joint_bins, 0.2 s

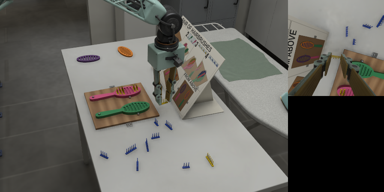R joints 2 56 67 0 57 80, 1012 -33 954, 1 0 -100, -99 -15 -1, 33. Torso joints 153. Base. Camera 577 -1038 1779, 26 76 -60, 95 -32 1

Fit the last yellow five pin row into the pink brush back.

126 124 133 128 127 113 0 128 128 128 128
